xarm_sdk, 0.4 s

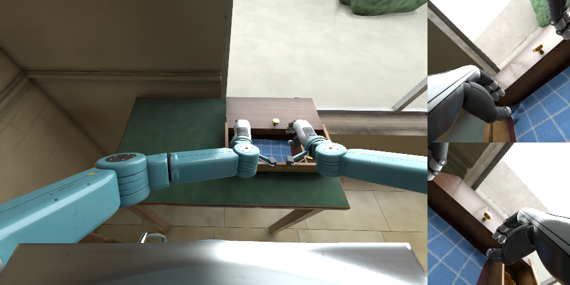R 501 -285 901, 38 0 -92, 92 -1 38, 25, tips 15 27 125, 21 67 126, 4 67 126. L 500 -98 903, 39 0 -92, -92 2 -39, 26, tips 15 -26 124, 21 -67 126, 4 -67 125. Base. Head 0 57. Camera 107 0 1457, 55 0 -83, 0 -100 0
right.set_servo_cartesian([501.1, -285.4, 901.4, 157.4, 0.0, 89.2])
right.set_gripper_position(219)
right.move_thumb(15.2, 27.1, 124.7)
right.move_index(20.8, 66.9, 125.9)
right.move_middle(4.1, 66.8, 125.6)
left.set_servo_cartesian([500.5, -97.5, 903.1, -157.0, 0.1, -90.9])
left.set_gripper_position(228)
left.move_thumb(15.0, -26.3, 124.4)
left.move_index(21.0, -67.0, 125.9)
left.move_middle(3.9, -67.2, 125.2)
base.move(0.0, 0.0, 0.0)
head.move(0.0, 56.5)

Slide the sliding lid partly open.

right.set_servo_cartesian([501.4, -286.0, 920.8, 159.6, -0.1, 89.2])
right.set_gripper_position(664)
right.move_thumb(15.2, -1.4, 124.8)
right.move_index(20.9, 94.5, 126.0)
right.move_middle(4.1, 94.2, 125.7)
left.set_servo_cartesian([500.2, -98.9, 921.0, -159.8, 0.0, -94.5])
left.set_gripper_position(440)
left.move_thumb(15.0, -14.3, 124.4)
left.move_index(21.1, -79.0, 125.9)
left.move_middle(3.9, -79.2, 125.2)
